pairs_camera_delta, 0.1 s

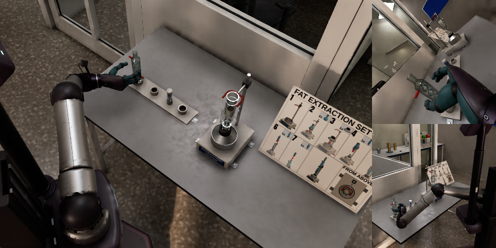R -226 -230 1590, 61 -58 55, 79 53 -32, 57, tips 15 12 124, 24 84 126, 7 84 125, -10 40 66, -21 39 59. Camera 1313, 3 -56 -83

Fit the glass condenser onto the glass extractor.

position x=+11 y=-12 z=+8 rotation rx=-0.1 ry=-0.1 rz=-0.2 grip=-1 thumb thumb_x=+0 thumb_y=-1 thumb_z=+0 index index_x=+0 index_y=+1 index_z=+0 middle middle_x=-1 middle_y=+0 middle_z=+0 ring ring_x=-1 ring_y=+0 ring_z=+0 little little_x=+0 little_y=+0 little_z=+1
